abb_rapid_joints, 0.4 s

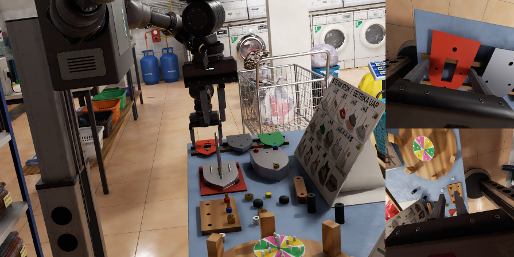R joints 124 65 -124 136 -79 8 67, 360 -400 326, 0 0 -100, -100 0 0, 22. L joints 69 48 -122 111 -48 -29 52, 345 334 25, 0 0 -100, 100 -8 0, 93. Torso joints 880. Base. Camera 329 -1345 582, -2 96 -28, 99 -2 -12
T_ROB_R: MoveAbsJ [123.8,65.4,-123.5,136.1,-78.7,7.9,67.4], vmax, fine, tool0;
T_ROB_R: g_MoveTo 22.4;
T_ROB_L: MoveAbsJ [68.9,48.1,-121.7,110.8,-48.3,-28.6,51.6], vmax, fine, tool0;
T_ROB_L: g_MoveTo 93.4;
Set_torso [880.2];
Set_base [0.0,0.0,0.0];

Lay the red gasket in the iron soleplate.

T_ROB_R: MoveAbsJ [123.8,65.5,-123.5,136.0,-78.7,7.9,67.2], vmax, fine, tool0;
T_ROB_L: MoveAbsJ [74.5,48.5,-120.2,118.4,-56.2,-27.8,59.8], vmax, fine, tool0;
T_ROB_L: g_MoveTo 83.0;
